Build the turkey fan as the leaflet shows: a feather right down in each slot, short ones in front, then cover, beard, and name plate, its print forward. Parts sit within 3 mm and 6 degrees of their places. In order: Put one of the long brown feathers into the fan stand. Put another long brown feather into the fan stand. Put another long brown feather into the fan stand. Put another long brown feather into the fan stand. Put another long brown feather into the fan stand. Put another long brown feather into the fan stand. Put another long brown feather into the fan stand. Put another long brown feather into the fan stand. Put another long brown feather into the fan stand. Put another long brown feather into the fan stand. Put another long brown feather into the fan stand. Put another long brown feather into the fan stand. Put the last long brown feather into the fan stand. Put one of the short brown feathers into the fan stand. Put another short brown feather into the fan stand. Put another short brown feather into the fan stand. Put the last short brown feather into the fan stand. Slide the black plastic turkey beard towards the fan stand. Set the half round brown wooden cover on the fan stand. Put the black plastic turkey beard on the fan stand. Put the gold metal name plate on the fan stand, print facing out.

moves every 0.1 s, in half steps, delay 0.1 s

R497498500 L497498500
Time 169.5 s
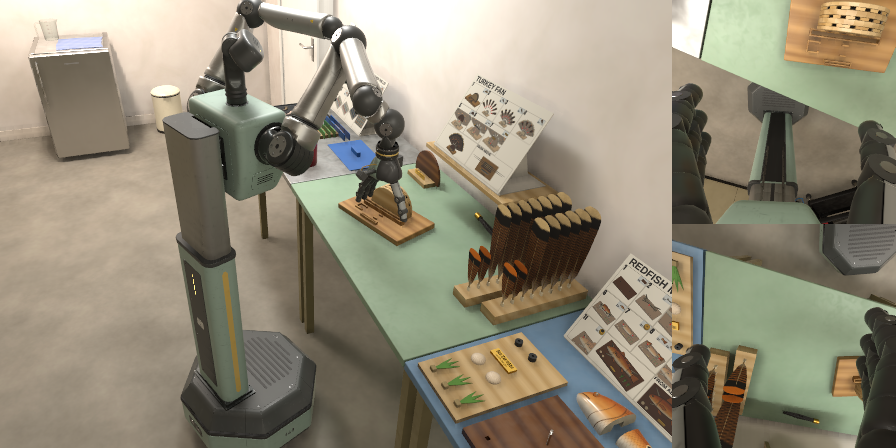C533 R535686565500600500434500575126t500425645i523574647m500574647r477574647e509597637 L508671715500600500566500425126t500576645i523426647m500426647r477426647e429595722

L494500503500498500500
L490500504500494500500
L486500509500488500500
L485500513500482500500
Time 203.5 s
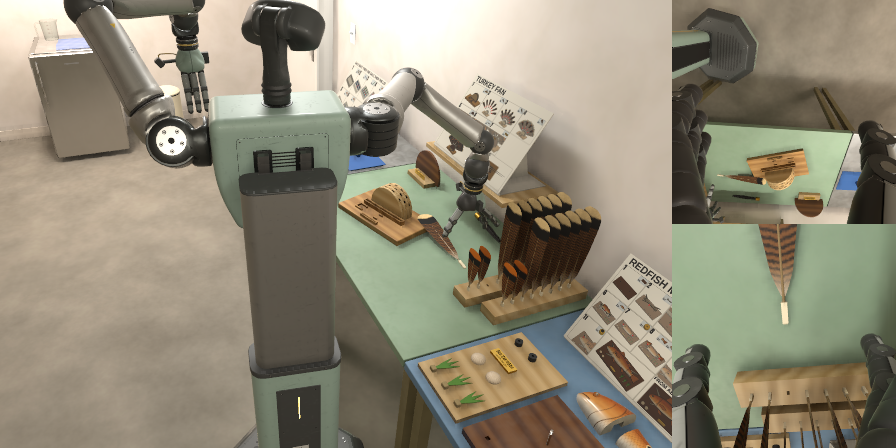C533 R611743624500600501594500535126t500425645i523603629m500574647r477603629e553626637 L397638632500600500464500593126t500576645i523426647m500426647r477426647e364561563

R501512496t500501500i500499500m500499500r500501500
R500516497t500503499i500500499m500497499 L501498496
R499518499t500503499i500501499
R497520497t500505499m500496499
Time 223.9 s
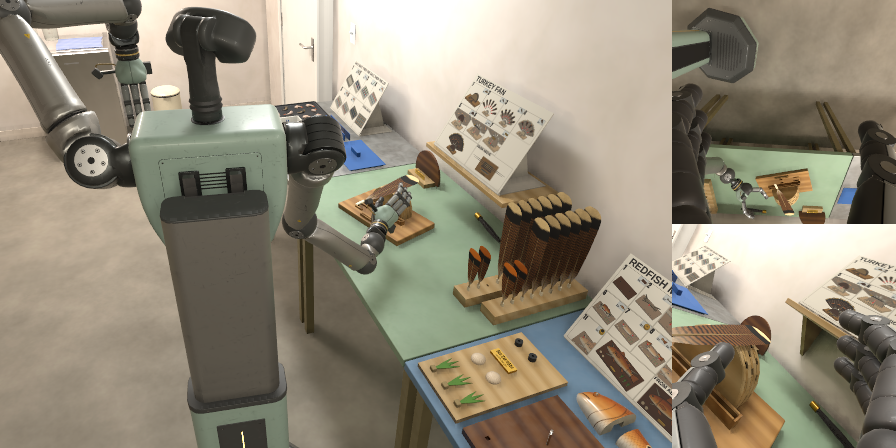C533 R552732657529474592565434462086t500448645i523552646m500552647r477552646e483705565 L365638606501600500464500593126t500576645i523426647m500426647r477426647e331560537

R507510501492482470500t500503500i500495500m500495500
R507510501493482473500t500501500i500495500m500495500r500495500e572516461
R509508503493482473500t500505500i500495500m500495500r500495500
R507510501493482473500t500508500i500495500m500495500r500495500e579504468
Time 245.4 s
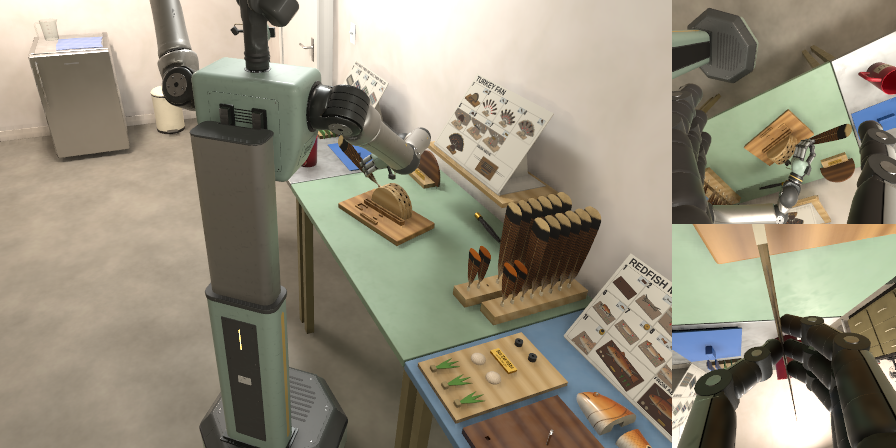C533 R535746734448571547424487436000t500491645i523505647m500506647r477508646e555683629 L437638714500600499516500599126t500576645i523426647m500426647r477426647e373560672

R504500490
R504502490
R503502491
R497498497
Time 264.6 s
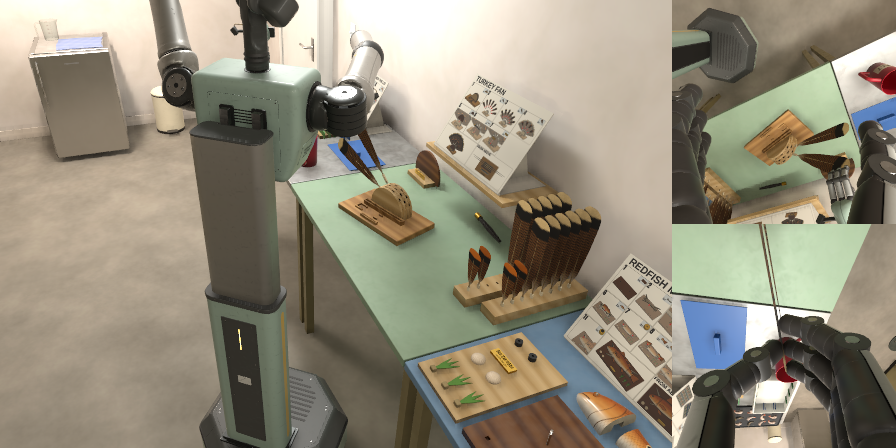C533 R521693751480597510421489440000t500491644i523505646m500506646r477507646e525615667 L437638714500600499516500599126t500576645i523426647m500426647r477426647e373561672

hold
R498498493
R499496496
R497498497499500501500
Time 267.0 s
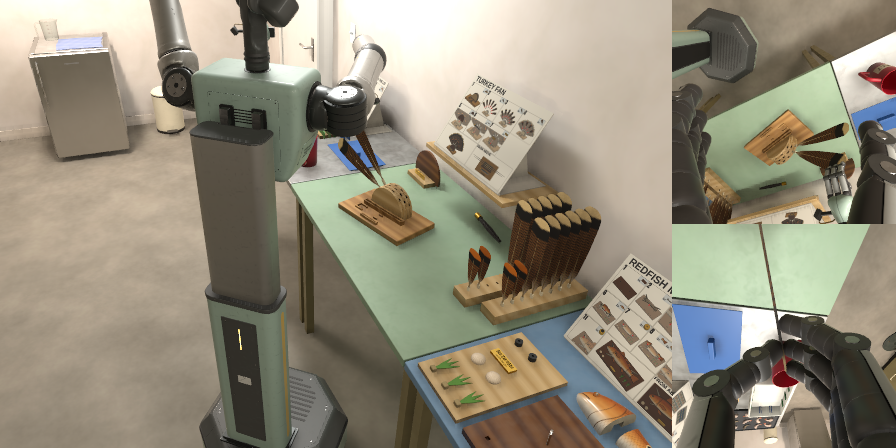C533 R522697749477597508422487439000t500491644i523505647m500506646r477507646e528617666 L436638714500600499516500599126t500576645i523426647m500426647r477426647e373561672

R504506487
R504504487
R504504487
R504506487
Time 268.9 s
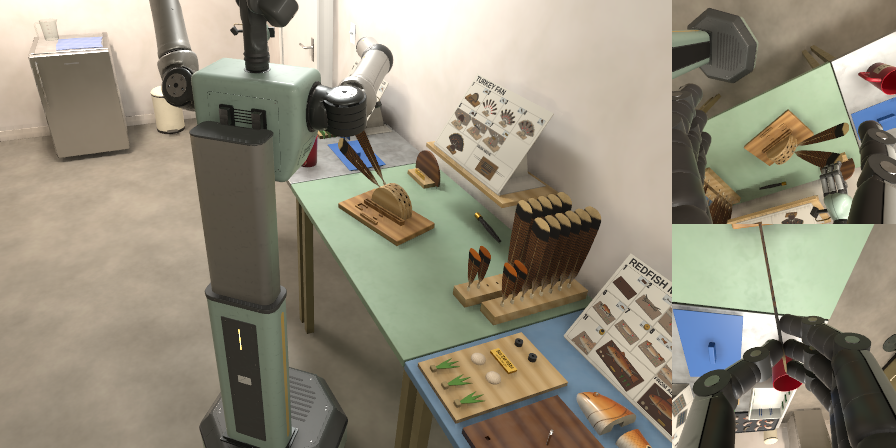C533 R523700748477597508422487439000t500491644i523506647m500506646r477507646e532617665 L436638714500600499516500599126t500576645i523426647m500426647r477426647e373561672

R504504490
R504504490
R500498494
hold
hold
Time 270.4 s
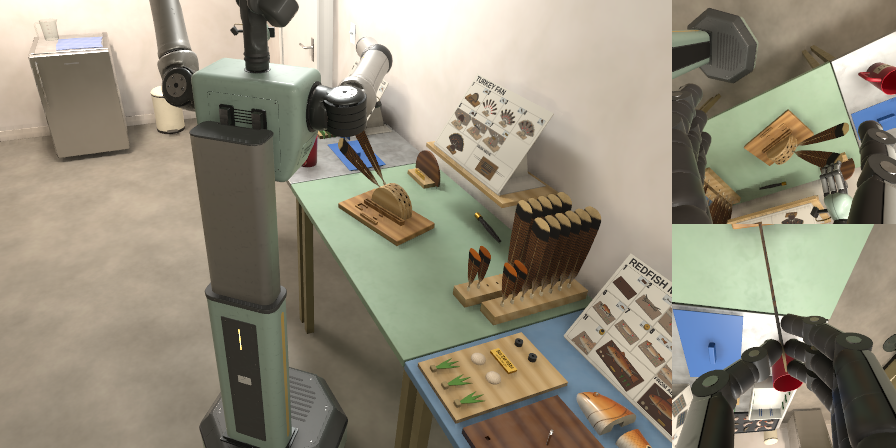C533 R523700748477597508422487439001t500489645i523507647m500508647r477509647e532617665 L436638714500600499516500599126t500576645i523426647m500426647r477426647e373561672

Rt500492500i500509500m500508500r500507500
Rt500492500i500510500m500509500r500508500
hold
Rr500504500
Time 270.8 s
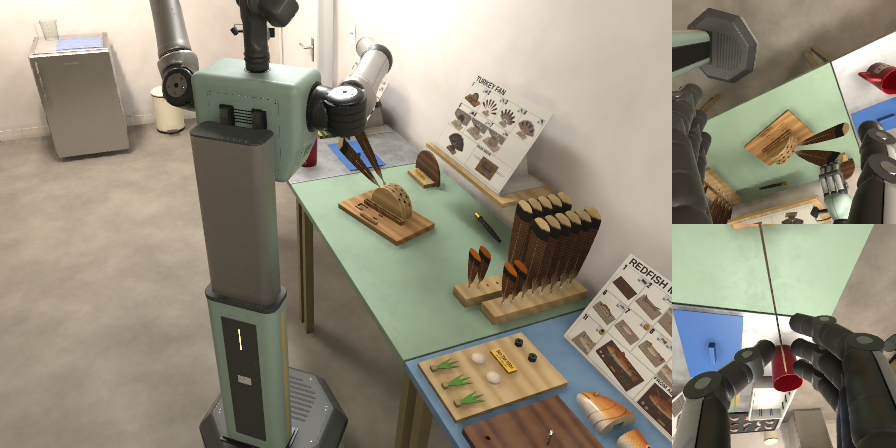C533 R523700748477597508422487439016t500482645i523516647m500516647r477516647e532617665 L437638714500600499516500599126t500576645i523426647m500426647r477426647e373561672

Rm500502500
hold
hold
R503488491
R505478489
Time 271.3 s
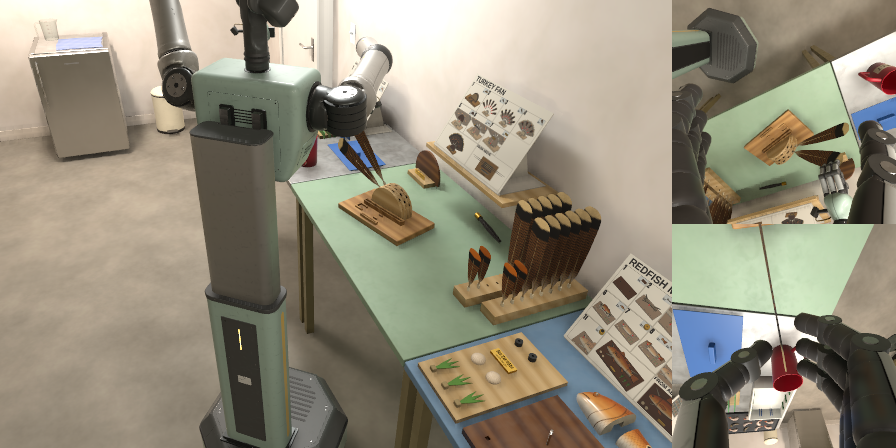C533 R523699748477597508422487439019t500481645i523518647m500518647r477518647e532617665 L437638714500600499516500599126t500576645i523426647m500426647r477426647e373561672

R512464484
R519458477
R533464457504502501500
R547478437506502503500
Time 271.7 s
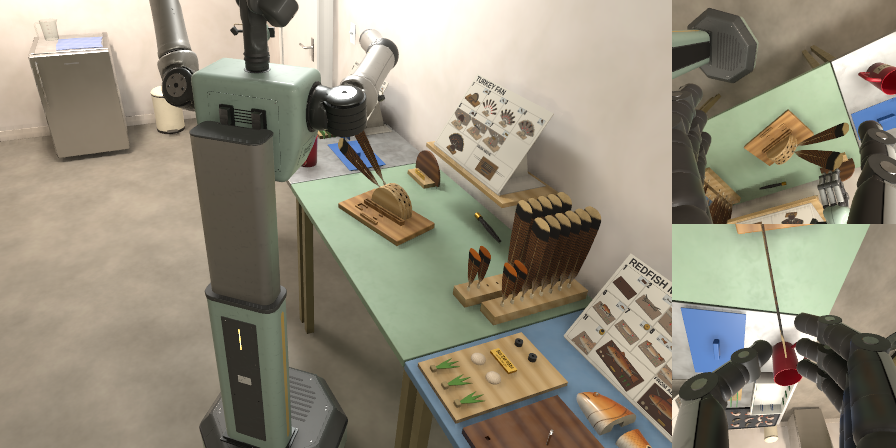C533 R527692744477597509421488439019t500481645i523518647m500518647r477518647e542611661 L436638714501600499516501599126t500576645i523426647m500426647r477426647e373561672

R560478424509502503500
R561482417507502501500
R561482414507502501500
R555484417509502503500
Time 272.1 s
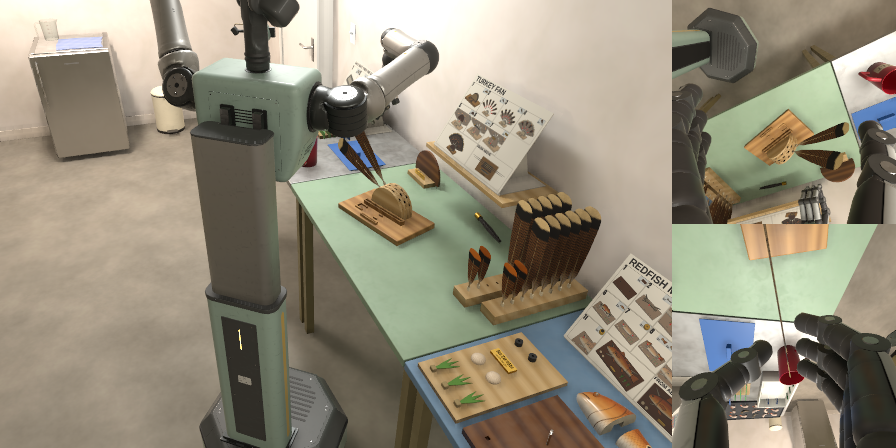C533 R541688727477596516420491440019t500481645i523518647m500518647r477518647e568609642 L437637714500600499516500599126t500576645i523426647m500426647r477426647e373561672

R557484419509502503500e575498408
R557484419507502501500
R560482416507502501500
R560484416506502503500i500499500
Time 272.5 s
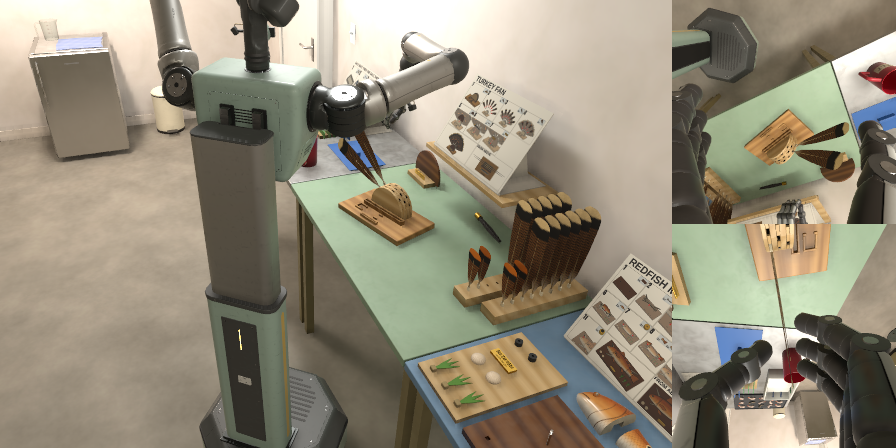C533 R553684710476594523419494441019t500481645i523518647m500518647r477518647e584610620 L437638714500600499516501599126t500576645i523426647m500426647r477426647e373560672

R561484417507504504500m500499500r500499500
R560486419509504503500
R560486419507502501500
R558486420507502501500
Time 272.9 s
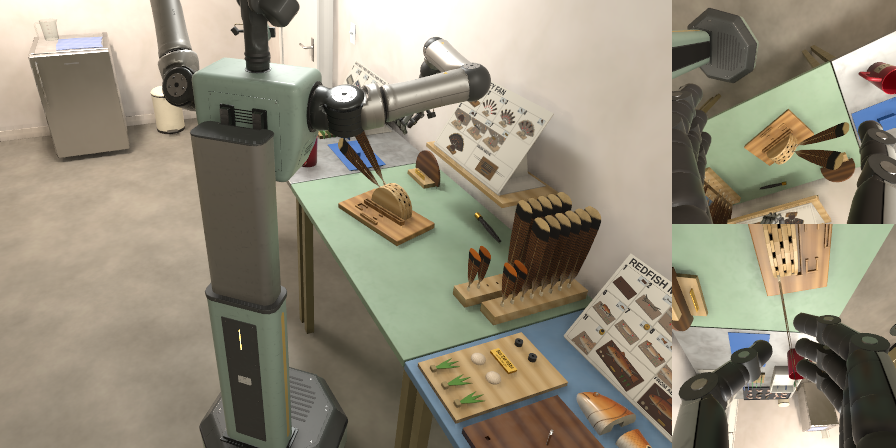C533 R565682694475592529418496443019t500481645i523517647m500517647r477517647e591612603 L437637714500600499516501599126t500576645i523426647m500426647r477426647e373560672

R557490419507504501500
R555492417506504503500
R555492417507504504500t500501500
R555494417507504504500
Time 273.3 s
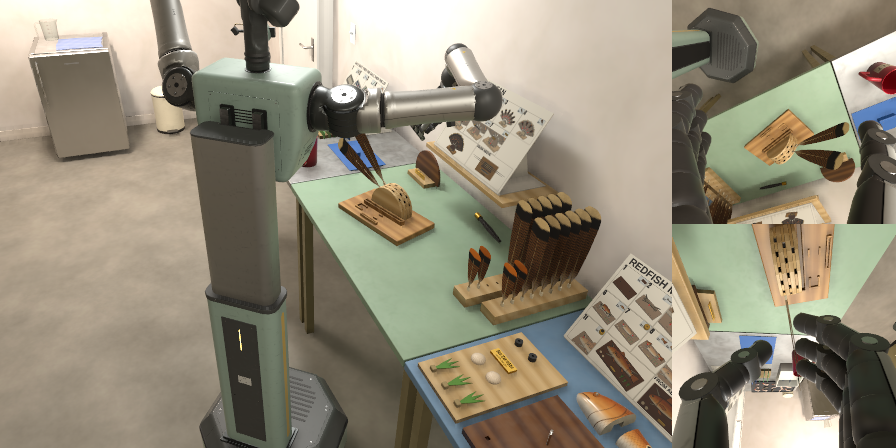C533 R580680675474590535416497445019t500481645i523517647m500517647r477517647e594620575 L437637714500600499516500599126t500576645i523426647m500426647r477426647e373560672

R555496417507504501500
R555496417507506501500t500501500m500499500r500499500
R553498417506506503500
R555500417507506504500
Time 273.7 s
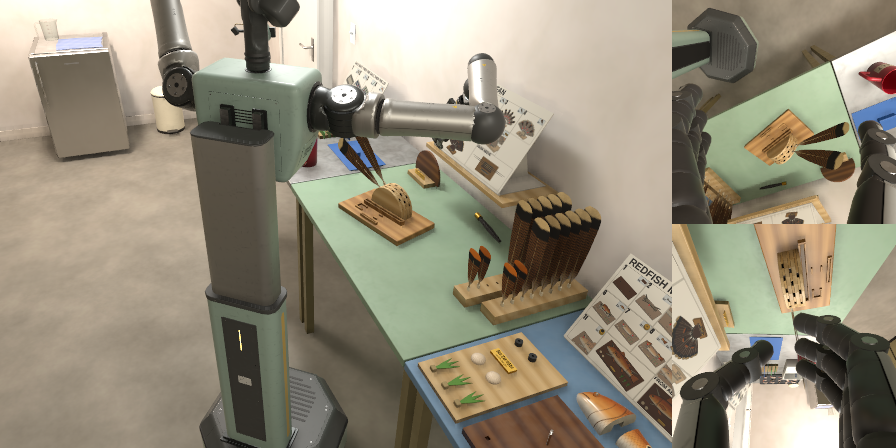C533 R593679657474587541414499448017t500482645i523517647m500517647r477517646e591626557 L437637714500600499516500599126t500576645i523426647m500426647r477426647e373560672

R555502417507504504500
R555502414507506504500i500499500
R552502414507506504500e475506445
R552502414506506503500e478488451
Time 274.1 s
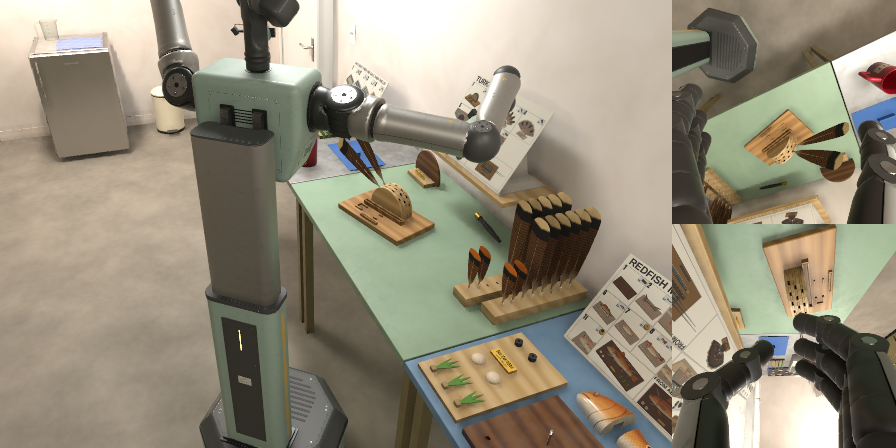C533 R604680641473584547412499452016t500482645i523517647m500516646r477516646e587631547 L437637714500600499516500599126t500576645i523426647m500426647r477426647e373561672

R554502416506506503500e478476456
R553502420506506503500t500501500m500499500r500499500e481468465
R553502420506506503500e483462472
R554502419507506504500e486456480
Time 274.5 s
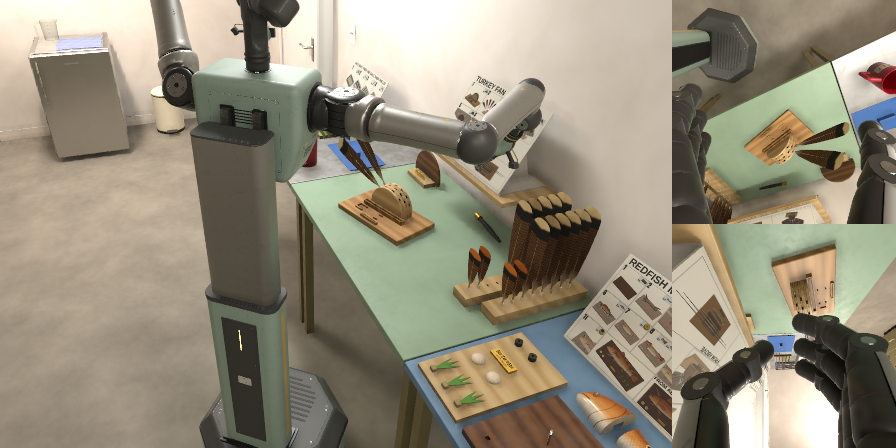C533 R616681623473581552411498455016t500482645i523516647m500516646r477516646e582626537 L437637714500600500516500599126t500576645i523426647m500426647r477426647e373561672

R554504413507506504500e487452487
R555502414509506503500i500499500e491446497
R554502416507506501500e499448510
R554504416506506503500e506452523
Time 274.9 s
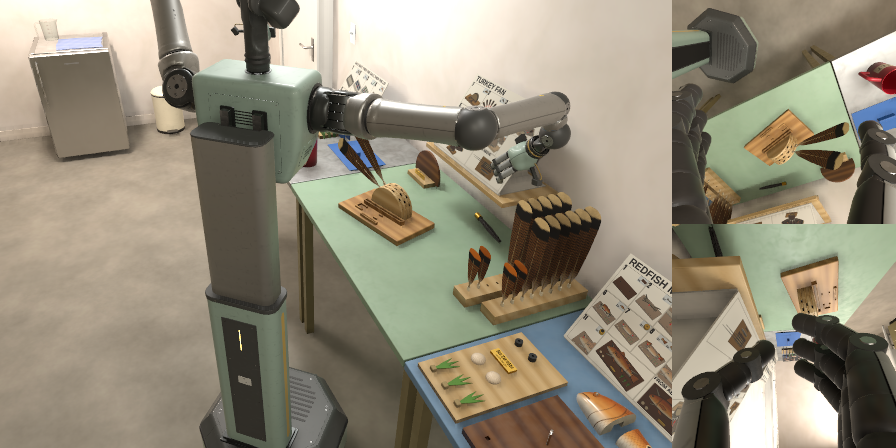C533 R630682603473576559409498459015t500483645i523515647m500515646r477515646e579613534 L437637714500600500516500599126t500576645i523426647m500426647r477426647e373561672

R548516421506504503500
R541526432504504501500
R532532447
R523534461
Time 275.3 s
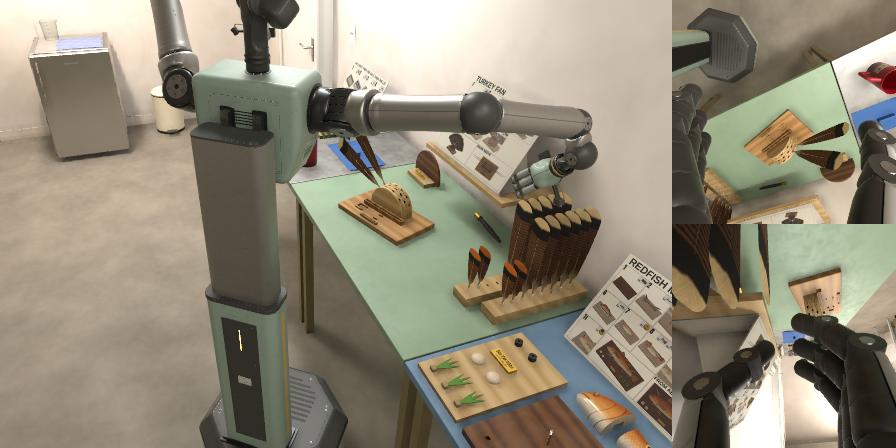C533 R640687589473574562408498462015t500483645i523515647m500515646r477515646e582610541 L437637714500600500516500599126t500576645i523426647m500426647r477426647e373561672

R515528473
R507518482
R501508490
hold
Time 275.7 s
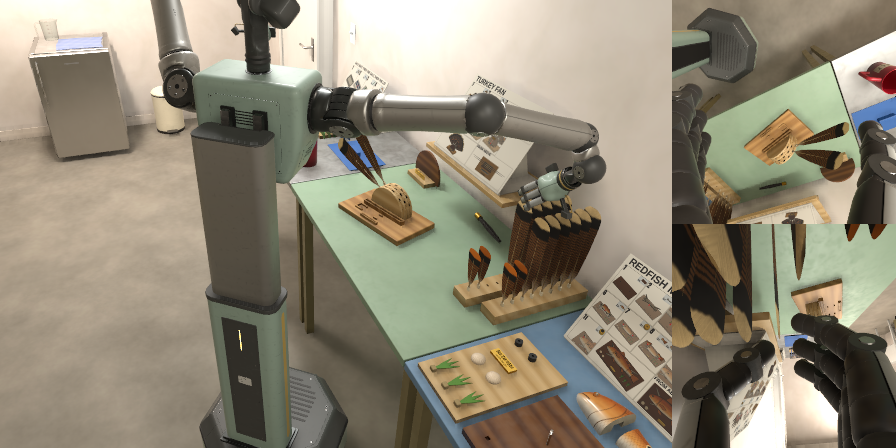C533 R643692585473574562408498462015t500483645i523515647m500515646r477515646e585612545 L437637714500600500516500599126t500576645i523426647m500426647r477426647e373561672

hold
hold
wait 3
R494498503
R494498506
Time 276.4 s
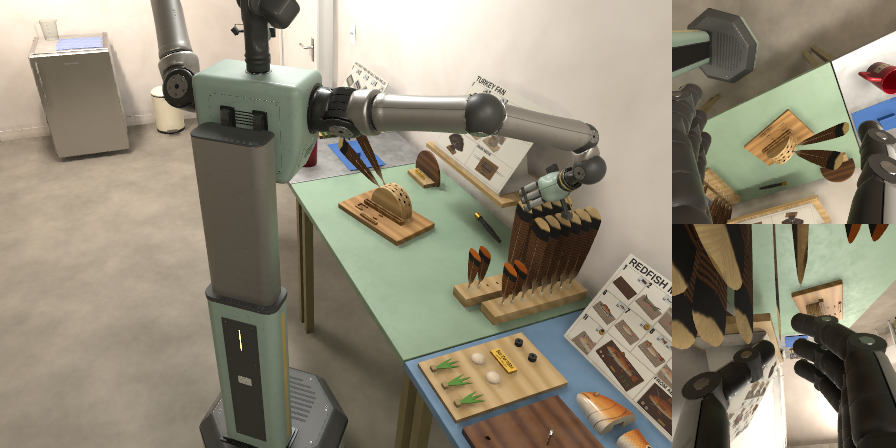C533 R643692585473574562407498462015t500483645i523515647m500515646r477515646e585613545 L437637714500600500516500599126t500576645i523426647m500426647r477426647e373561672

R494496503
hold
R496498499
hold
R496500499
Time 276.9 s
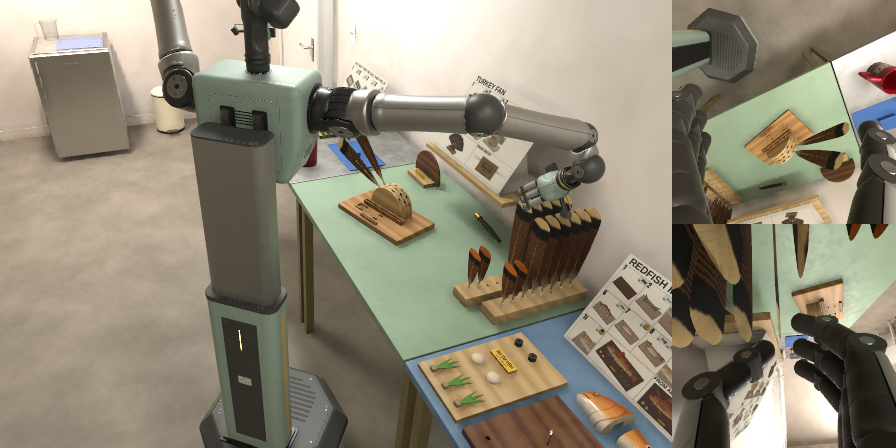C533 R643691586473574562407498462015t500483645i523515647m500515646r477515646e584613544 L437637714500600500516500599126t500576645i523426647m500426647r477426647e373561672

R496506499
R496512499500498500500
R496518499
R496522499
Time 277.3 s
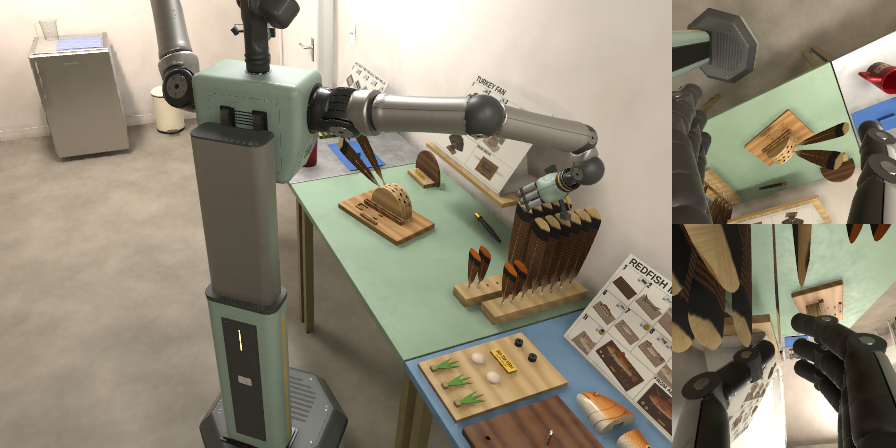C533 R643694586473574561408498461015t500483645i523515647m500515646r477515646e585614545 L437637714500600500516500599126t500576645i523426647m500426647r477426647e373561672

R497526500
R496522499
R496516499
R496508499
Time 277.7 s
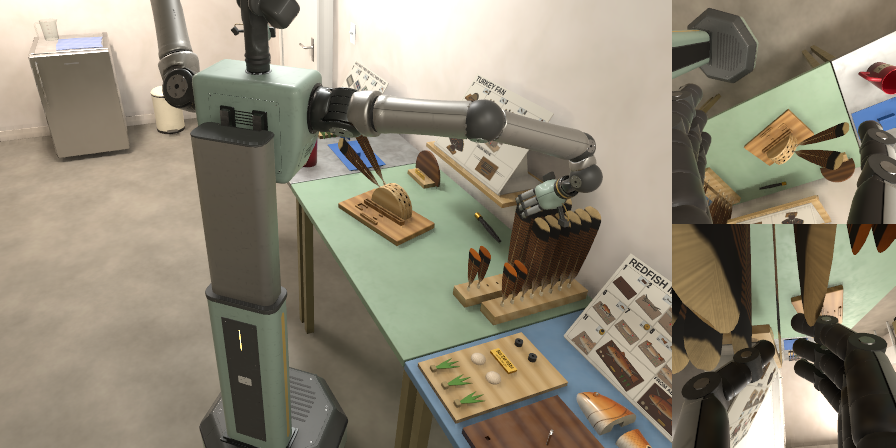C533 R643699586473574561408498461015t500483645i523515647m500515646r477515646e586617545 L437637714500600499516500599126t500576645i523426647m500426647r477426647e373561672

R496502499
hold
hold
Rt500503500i500496500m500497500r500497500
Rt500504500i500494500m500495500r500495500
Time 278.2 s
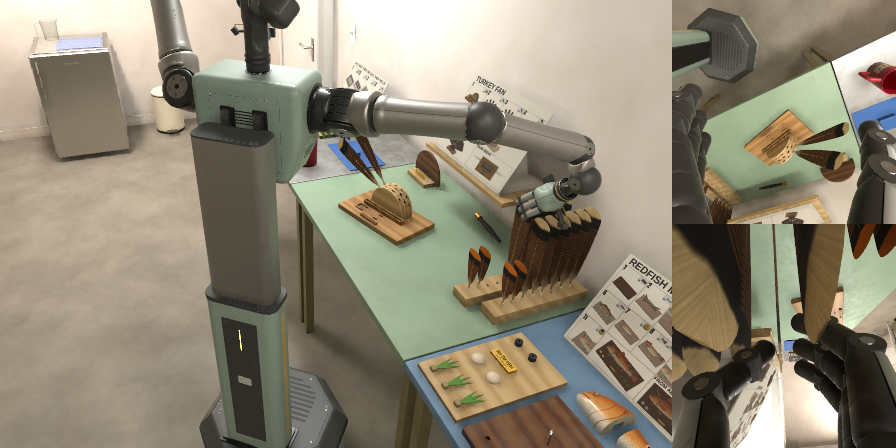C533 R642700586473574561408498461015t500483645i523515647m500515646r477515646e586618545 L437637714500600500516500599126t500576645i523426647m500426647r477426647e373561672

Rt500504500
Rt500504500i500494499m500495500r500495500
Rt500504500i500494499m500495500r500495500
Rt500504500i500495500m500495500r500495500
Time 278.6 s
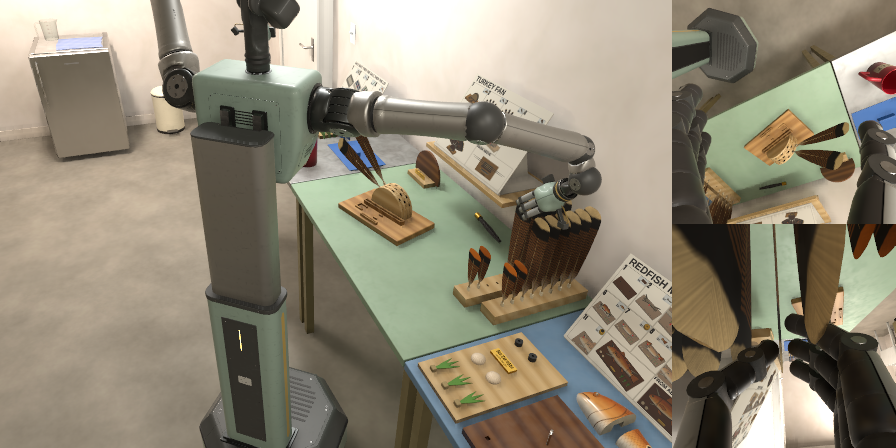C533 R643700586473574561408498461006t500487645i523509647m500511647r477511647e586618545 L437637714500600500516500599126t500576645i523426647m500426647r477426647e373561672

Rt500504500m500495500r500495500
Rt500501500i500500499m500499500r500499500
Rt500503498i500498499m500499499r500499499
Rt500507497i500497498m500498498r500498498
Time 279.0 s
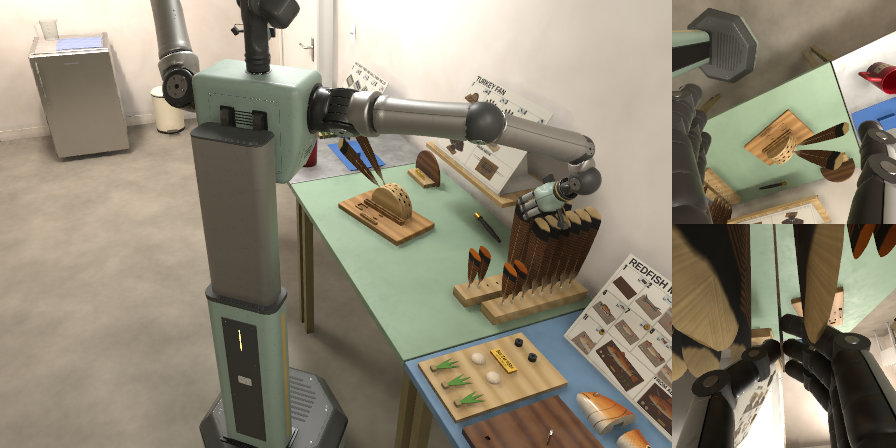C533 R642700586473574561408498461000t500489645i523506647m500506647r477507647e586618545 L437637714500600500516500599126t500576645i523426647m500426647r477426647e373561672

Rt500508496i500496498m500497498r500497498
hold
Ri500495499m500496499r500496499
hold
Ri500495498
hold
R499494499499500501500
R499490499499498504500
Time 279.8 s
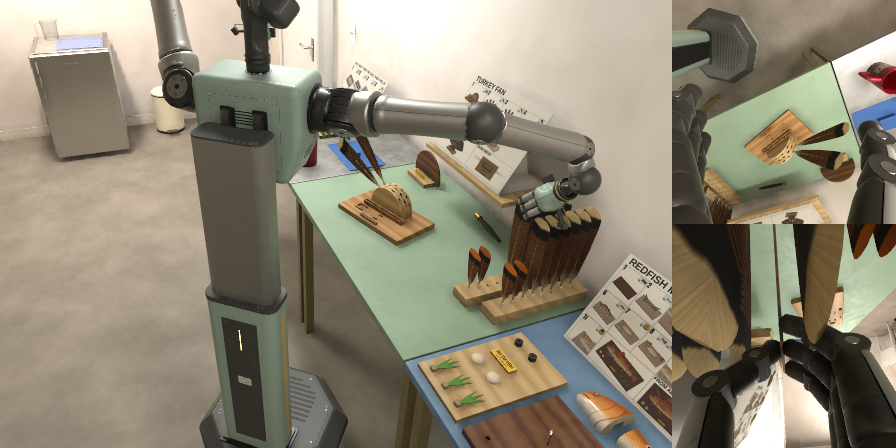C533 R643700586472574561408497461000t500490644i523505646m500506646r477506646e586617546 L437637714500600500516500599126t500576645i523426647m500426647r477426647e373561672

R499486499497496506500
R497486500497496509500
R497484500497496509500
R496482499497496509500
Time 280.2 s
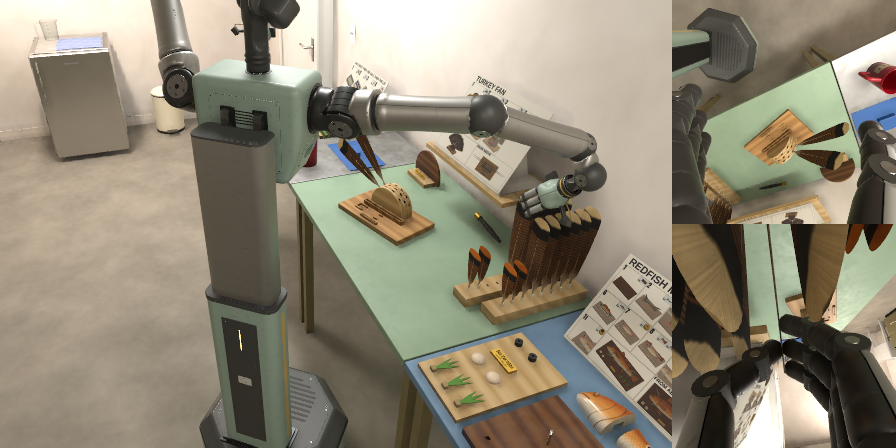C533 R643698586467574559409492459000t500490644i523505646m500506646r477506646e588615551 L437638714500600500516500599126t500576645i523426647m500426647r477426647e373561672

R496478499497496509500
R494472500497496506500
R492462503
R482460513
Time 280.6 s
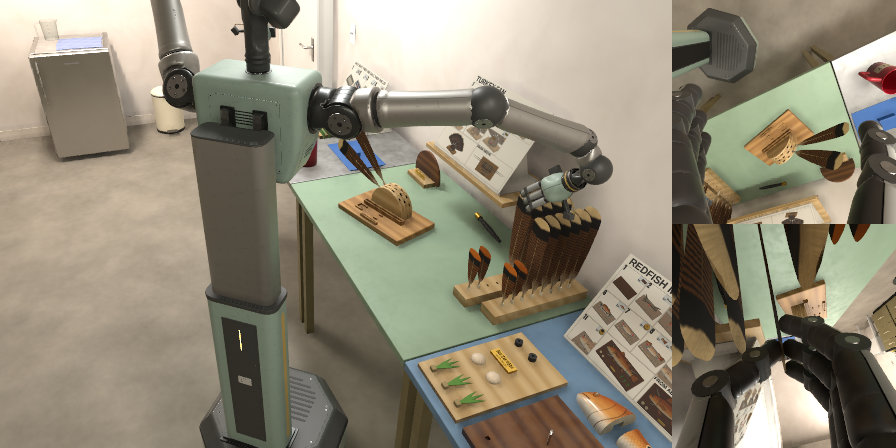C533 R642692586461573556411486457000t500490644i523505646m500506646r477506647e588610555 L437637714500600500516500599126t500576645i523426647m500426647r477426647e373561672

R466470529
R453480543
R444482552
R439480557
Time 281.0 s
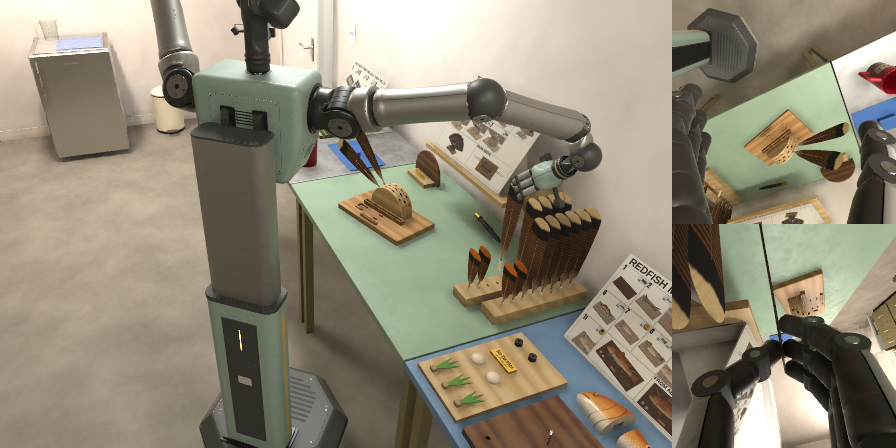C533 R634687595462573556411487457000t500490644i523505646m500506646r477506647e584605547 L437637714500600499516500599126t500576645i523426647m500426647r477426647e373561672

R436480563499498501500
R435482567e487518465
R437484570499496499500
R442482574499494499500
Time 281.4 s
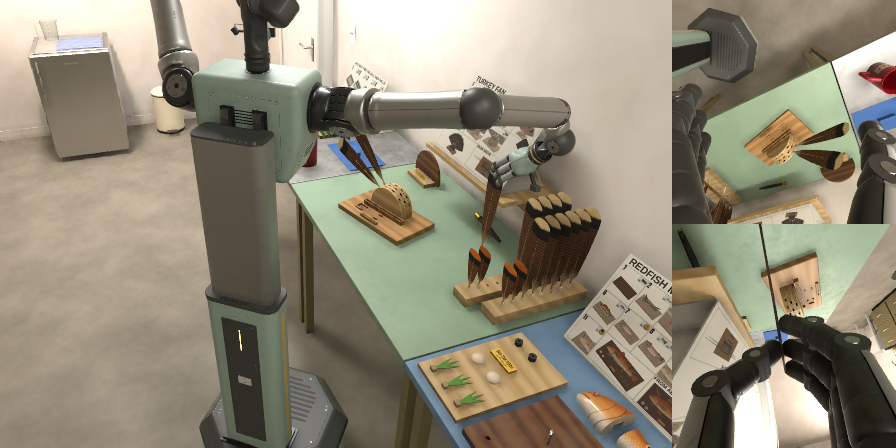C533 R621683610461574555412486455000t500490644i523505646m500506646r477506647e580608538 L437637714500600499516500599126t500576645i523426647m500426647r477426647e373560672

R445484574496494499500
R446482576496492499500
R447480577497492497500
R447480577497492497500
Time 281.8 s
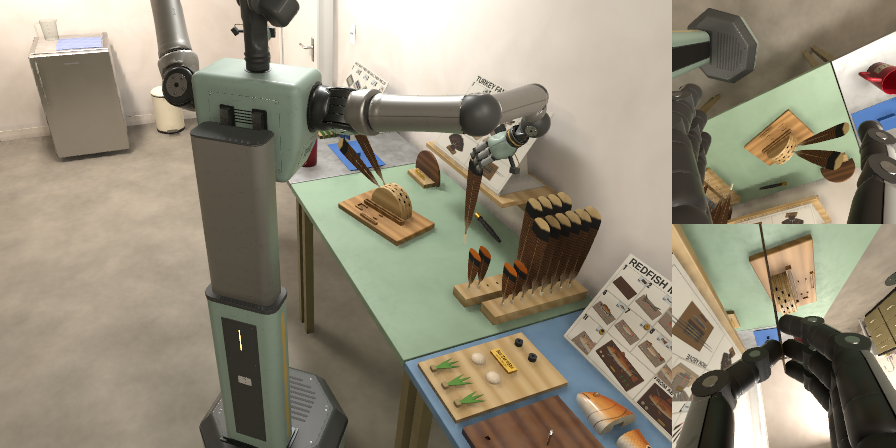C533 R610680627459576550414486451000t500490644i523505646m500506646r477506647e582611540 L437638714500600499516500599126t500576645i523426647m500426647r477426647e373560672

R447480577497492497500
R447482577496492499500
R447482577494492497500
R447482577496492496500
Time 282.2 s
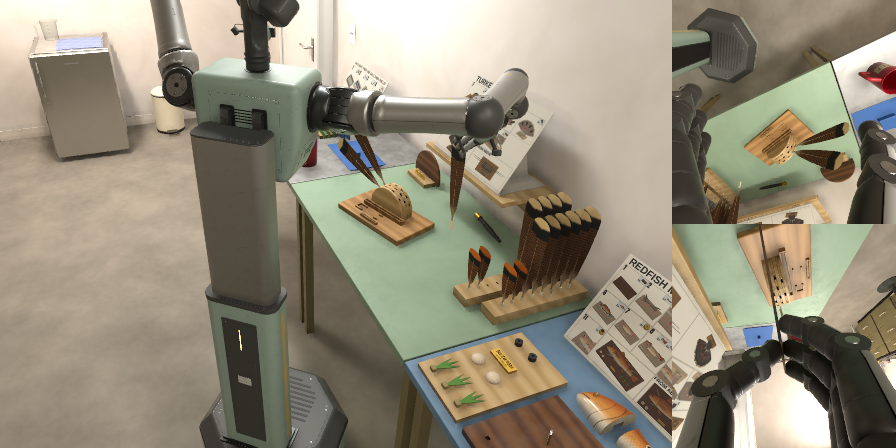C533 R599676644458579545417486447000t500490644i523505646m500506646r477506647e587616548 L437637714500600500516500599126t500576645i523426647m500426647r477426647e373560672

R446482579497492497500
R453484566496494499500
R467490543
R479492524499498499500
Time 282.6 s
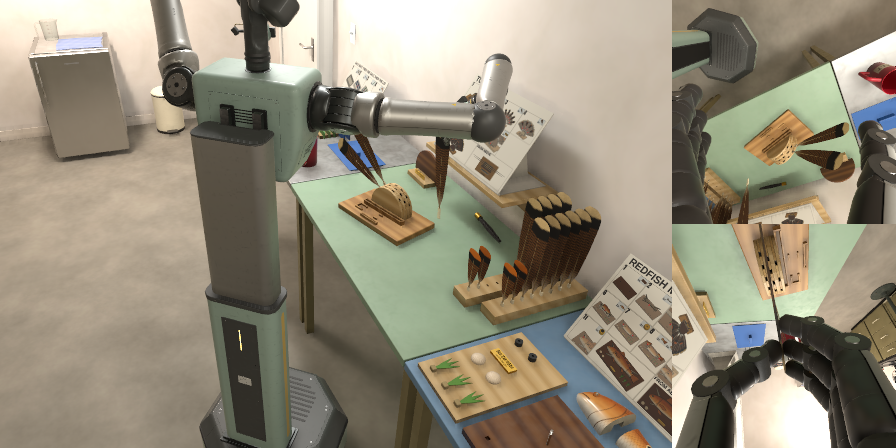C533 R591674657457581541419486443000t500490644i523505646m500506646r477506647e591622559 L437638714500600500516500599126t500576645i523426647m500426647r477426647e373560672

R483492517
R483494517500498500500
R482494519500496500500e506512528
R482494521499496499500e506506528
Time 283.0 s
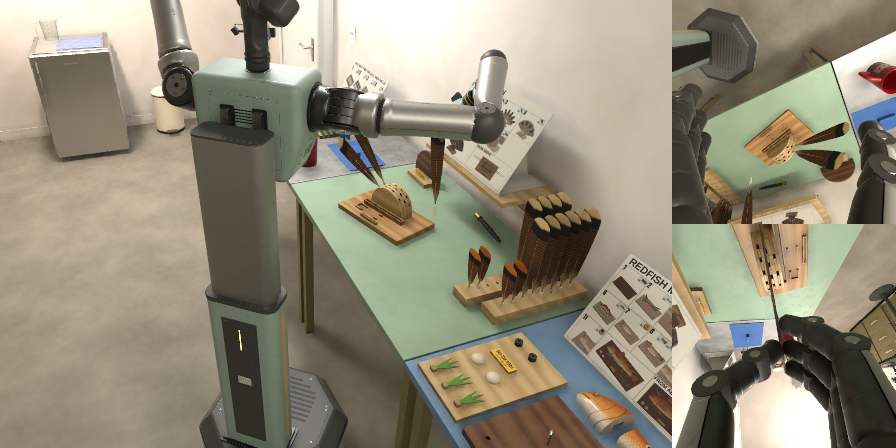C533 R587673662457581539420485442000t500490644i523505646m500506646r477506647e593626565 L437637714500600500516500599126t500576645i523426647m500426647r477426647e373560672

R479492527e506496531 Le504502504
R465488547497496497500e508490552 Le504506504
R451482567496494496500
R446480579496492496500e504482590
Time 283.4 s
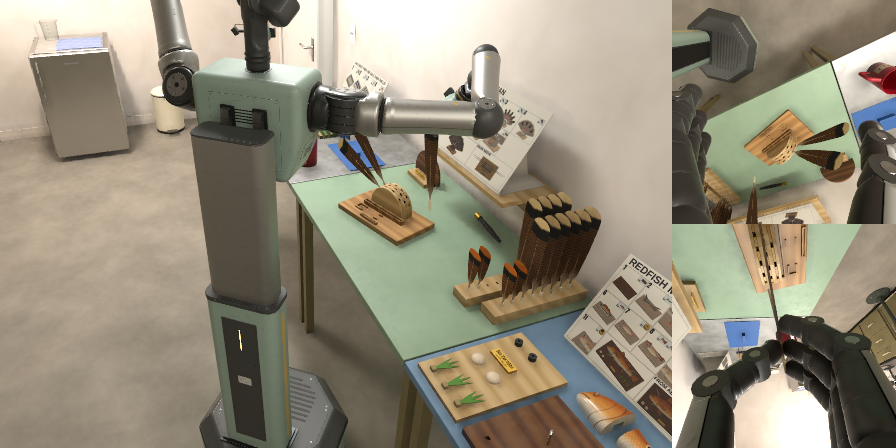C533 R581671672457583536422486440000t500490644i523505646m500506646r477506647e594625576 L437637714500600500516500599126t500576645i523426647m500426647r477426647e373561673

R446484579494492497500e501476590
R447482577497494497500e493470588
R445486574496494496500e489460586 Le507500496
R443488573494494494500e481450585
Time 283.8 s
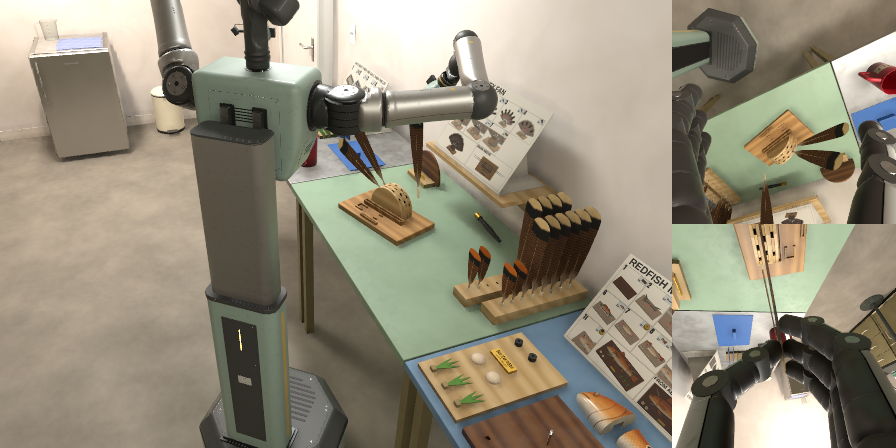C533 R571668687457585531424485437000t500490644i523505646m500506646r477506647e594621590 L437638714500600499516500599126t500576645i523426647m500426647r477426647e373560673

R442490574494496494500e473446588
R439494574494498494500e466444590
R439498574493500493500e457446590
R439498572491500492500
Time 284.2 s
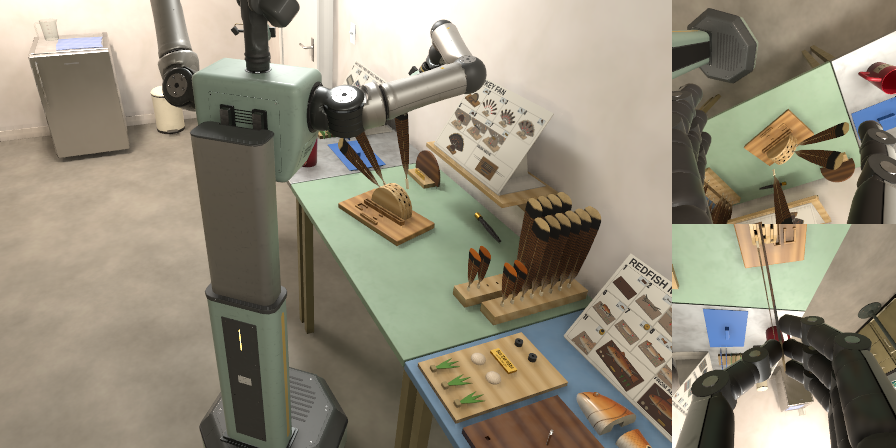C533 R558667706460588524426484435000t500490644i523505646m500506646r477506647e586606613 L437637714500600500516500599126t500576645i523426647m500426647r477426647e373560672

R440502567491500492500e445460591
R443504562493500493500
R451504556494500494500
R460512544496500496500
